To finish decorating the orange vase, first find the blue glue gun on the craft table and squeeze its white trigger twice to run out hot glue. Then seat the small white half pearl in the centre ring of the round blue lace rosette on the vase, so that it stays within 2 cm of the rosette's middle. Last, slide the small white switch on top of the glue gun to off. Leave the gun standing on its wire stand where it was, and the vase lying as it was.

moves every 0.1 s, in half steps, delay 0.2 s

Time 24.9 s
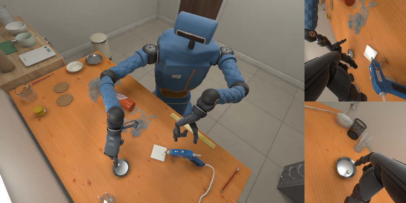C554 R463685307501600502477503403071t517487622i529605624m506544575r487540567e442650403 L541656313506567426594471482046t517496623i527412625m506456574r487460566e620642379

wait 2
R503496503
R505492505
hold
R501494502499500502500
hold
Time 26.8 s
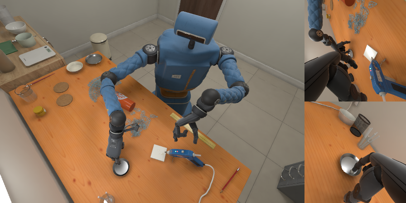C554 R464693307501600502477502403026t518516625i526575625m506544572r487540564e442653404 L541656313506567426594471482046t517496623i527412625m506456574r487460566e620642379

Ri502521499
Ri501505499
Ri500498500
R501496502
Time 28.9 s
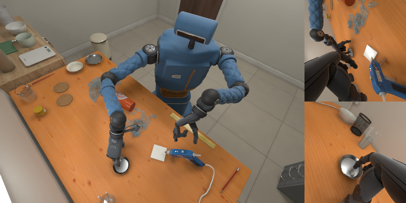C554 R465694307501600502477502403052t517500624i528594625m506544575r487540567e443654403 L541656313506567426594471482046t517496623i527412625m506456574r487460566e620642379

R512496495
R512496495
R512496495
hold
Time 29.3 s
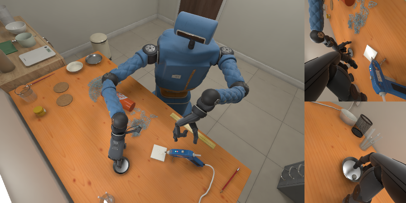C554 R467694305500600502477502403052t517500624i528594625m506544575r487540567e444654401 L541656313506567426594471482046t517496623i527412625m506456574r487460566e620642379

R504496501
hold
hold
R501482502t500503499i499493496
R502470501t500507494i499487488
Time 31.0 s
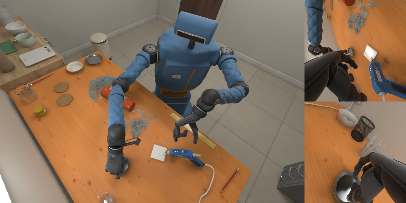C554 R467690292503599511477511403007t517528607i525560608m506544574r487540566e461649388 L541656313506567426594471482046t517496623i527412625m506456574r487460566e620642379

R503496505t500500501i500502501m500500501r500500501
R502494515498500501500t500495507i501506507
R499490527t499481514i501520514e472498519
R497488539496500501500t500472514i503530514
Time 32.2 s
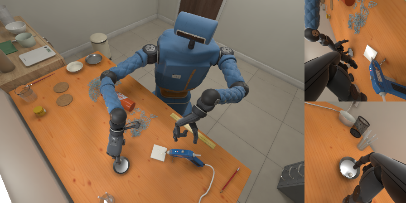C554 R465689311501600503477503403052t517500623i528592625m506544575r487540567e441651405 L541656313506567426594471482046t517496623i527412625m506456574r487460566e620642379

hold
R502496501
hold
R501496502
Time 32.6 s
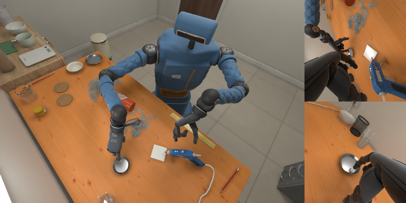C554 R465689312500600503477503403052t517500623i528592625m506544575r487540567e439652407 L541656313506567426594471482046t517496623i527412625m506456574r487460566e620642379

R501506502
R501516502
R503516503
R503508503
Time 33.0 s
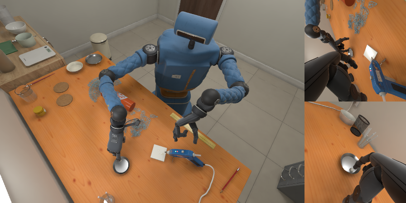C554 R465692312500600503477503403052t517500623i528592625m506544575r487540567e439652407 L541656313506567426594471482046t517496623i527412625m506456574r487460566e620642379

R501502502
hold
R501498502
hold
hold
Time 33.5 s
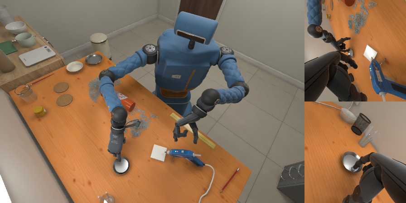C554 R465692312500600503477503403052t517500623i528593625m506544575r487540567e439653407 L541656313506567426594471482046t517496623i527412625m506456574r487460566e620642379

R502498501
R502498499i500500501
R505498495
R509498492
R509498492i500501500
R509498492
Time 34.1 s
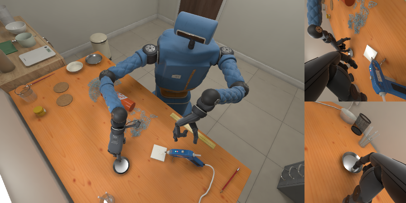C554 R466693311500600503477503403052t517500623i528593626m506544575r487540567e440653406 L541656313506567426594471482046t517496623i527412625m506456574r487460566e620642379

R507496491
R507494491
R507494491
R509496492
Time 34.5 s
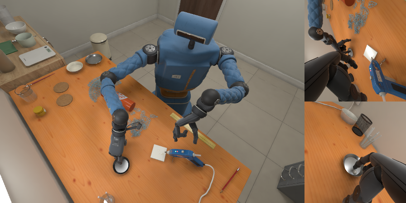C554 R467693309500600503477503403053t517500623i528593625m506544575r487540567e442653404 L541656313506567426594471482046t517496623i527412625m506456574r487460566e620642379

hold
hold
hold
R501488502
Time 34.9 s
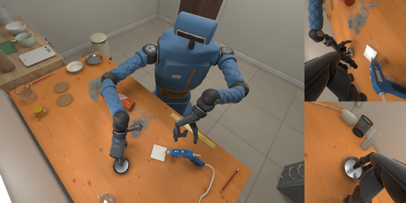C554 R468693307500600503477503403053t517500623i528593625m506544575r487540567e443653403 L541656313506567426594471482046t517496623i527412625m506456574r487460566e620642379

R501482504
R496482513
R489486526
R485492531
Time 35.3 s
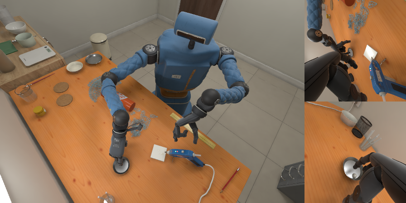C554 R467690309500600503477503403053t517500623i528593625m506544575r487540567e442653403 L541656313506567426594471482046t517496623i527412625m506456574r487460566e620642379

R485498531e481496522
R493504519
R500506508
R501506502
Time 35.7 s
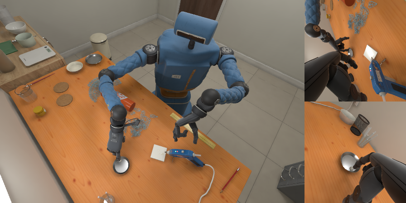C554 R464691314500600503477503403053t517500623i528593625m506544575r487540567e438652408 L541656313506567426594471482046t517496623i527412625m506456574r487460566e620642379

R501504502
R502502501
R504502499i500499499
R507502496
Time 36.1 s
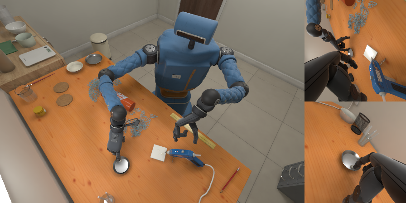C554 R464692314500600503477503403053t517500623i528594625m506544575r487540567e438652409 L541656313506567426594471482046t517496623i527412625m506456574r487460566e620642379

R508502494
R508500494
R508498494
R508498494i500499501
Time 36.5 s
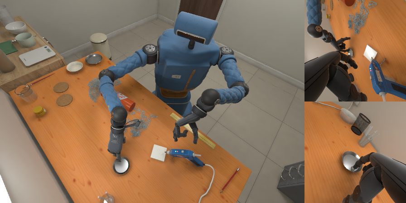C554 R465693312500600503477503403052t517500623i528593624m506544575r487540567e439653407 L541656313506567426594471482046t517496623i527412625m506456574r487460566e620642379

R508498494
R508498494
R508498494
Ri500501500
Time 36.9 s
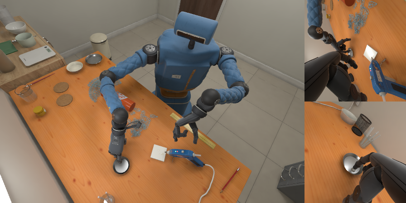C554 R467693310500600503477503403052t517500623i528592625m506544575r487540567e441653405 L541656313506567426594471482046t517496623i527412625m506456574r487460566e620642379

R502496501
hold
hold
R502486501
R502478499498498499500
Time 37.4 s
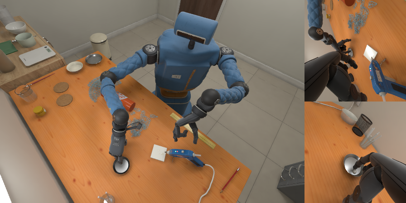C554 R467693310500600503477503403052t517500623i528593625m506544575r487540567e441653405 L541656313506567426594471482046t517496623i527412625m506456574r487460566e620642379

R503474497496490499500
R503476490494482500500
R502478480492476500500
R500480469492474500500
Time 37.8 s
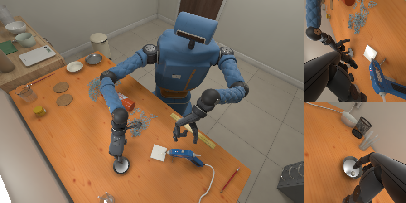C554 R467689308500600500484500401052t517500623i528593625m506544575r487540567e441652405 L541656313506567426594471482046t517496623i527412625m506456574r487460566e620642379

R501486461491474502500
R504490457489474501500
R503496459490474499500
R503500461490474499500
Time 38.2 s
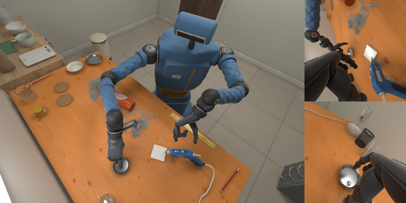C554 R467686299501600494504494400052t517500623i528593625m506544575r487540567e445652401 L541656313506567426594471482046t517496623i527412625m506456574r487460566e620642379

R503506468492478500500
R503510476494484500500
R501514488496492501500
R502514499
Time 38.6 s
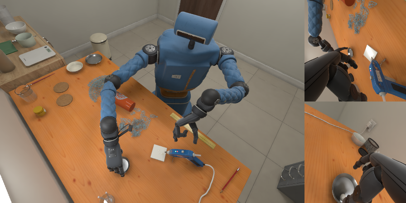C554 R467688291503599489520489403052t517500623i528593625m506544575r487540567e450654396 L541656313506567426594471482046t517496623i527412625m506456574r487460566e620642379

R501512504
R501508504
R501504504
R503500503
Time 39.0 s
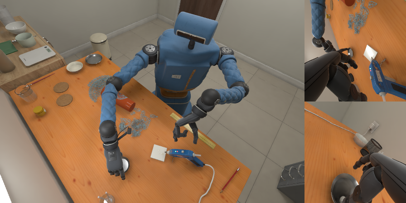C554 R467691291503599488521488403052t517500623i528593625m506544575r487540567e450656396 L541656313506567426594471482046t517496623i527412625m506456574r487460566e620642379

R504500501
R504502499
R505500497
R506500493t500500501
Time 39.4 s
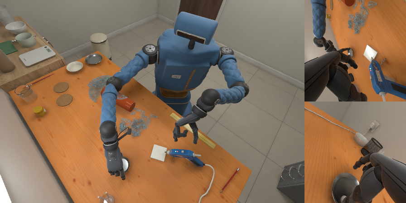C554 R467692290503599488521488403052t517499623i528593625m506544575r487540567e451656396 L541656313506567426594471482046t517496623i527412625m506456574r487460566e620642379

R507500491t500501501
R509500492
R509500492
R509500492t501504501
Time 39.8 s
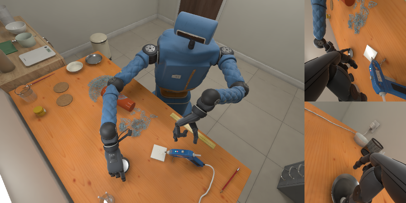C554 R468692288503599489521488403055t516497624i528593625m506544575r487540567e454655394 L541656313506567426594471482046t517496623i527412625m506456574r487460566e620642379

hold
hold
Rt501504500
hold
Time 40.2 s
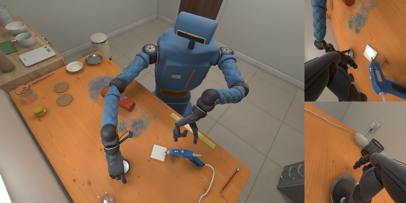C554 R469692287503599489521488403054t516498624i528593625m506544575r487540567e455655392 L541656313506567426594471482046t517496623i527412625m506456574r487460566e620642379

hold
hold
R503496503
R503490503
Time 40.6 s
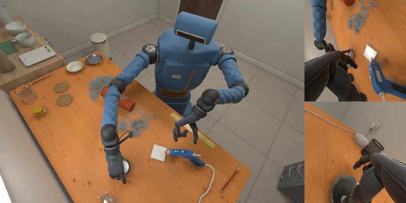C554 R469692287503599489521488403051t517500624i528593625m506544575r487540567e455655392 L541656313506567426594471482046t517496623i527412625m506456574r487460566e620642379

R500492508
R496494513
R496500513t500498500e495498503
R500504508
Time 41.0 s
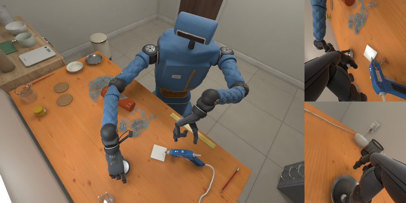C554 R468691288503599488521488403050t517502624i528593625m506544575r487540567e454655393 L541656313506567426594471482046t517496623i527412625m506456574r487460566e620642379

hold
R504500501
R505498497
R506496493
